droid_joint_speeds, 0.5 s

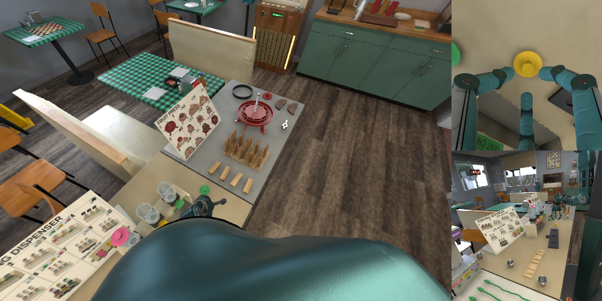R joints -3 -17 109 -28 -64 -132, 333 -35 83, 0 0 -100, -78 63 0, 39, tips 0 -28 152, 24 14 153, -24 14 153. Torso joints 839. Base. Head -25 55. Camera 95 -31 923, 52 -24 -82, -42 -91 0

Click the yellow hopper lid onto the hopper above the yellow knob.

[0.01, 0.01, -0.14, -0.03, 0.10, 0.08, 0.74, 0.000, 0.000, 0.000, 0.000, 0.000, 0.000, 0.000, 0.000, 0.000, 0.000, 0.000, 0.000, 0.000, 0.00, 0.00]
